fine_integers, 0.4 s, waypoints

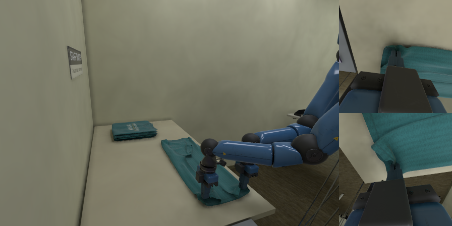R 430 108 30, 1 1 -100, 74 -67 0, 2. L 568 262 31, 1 1 -100, 74 -67 0, 2. Base. Camera 416 899 571, 45 -85 -27, -88 -47 3
43015,10821,3049,-28611,-12767,-185,249,56801,26167,3068,-28650,-12760,-126,207,0,0,0

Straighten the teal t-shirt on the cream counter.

44600,9211,6685,-28501,-12718,-685,463,58502,24543,6669,-28574,-12728,-398,478,-13,12,-2
